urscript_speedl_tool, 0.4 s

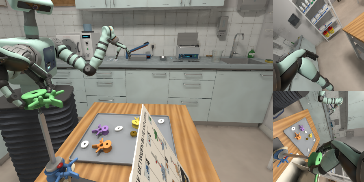R -208 127 289, 47 86 -17, 32 1 95, 43, tips 13 11 104, 18 66 105, 3 66 105. L -101 196 1156, 0 100 0, -98 0 -19, 81, tips 13 10 103, 18 -89 104, 3 -90 105. Base. Camera 1305, 0 37 93, 100 1 0

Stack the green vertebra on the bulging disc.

speedl(in_tool([0.008, -0.001, 0.013, 0.00, 0.00, 0.00]), a=5) # right
rq_move(166) # right
set_thumb([0.000, 0.000, 0.000]) # right
set_index([0.000, 0.000, 0.000]) # right
set_middle([0.000, 0.000, 0.000]) # right
speedl(in_tool([0.000, 0.000, 0.000, 0.00, 0.00, 0.00]), a=5) # left
rq_move(0) # left
set_thumb([0.000, 0.000, 0.000]) # left
set_index([0.000, 0.000, 0.000]) # left
set_middle([0.000, 0.000, 0.000]) # left
set_base([0.000, 0.000, 0.000])
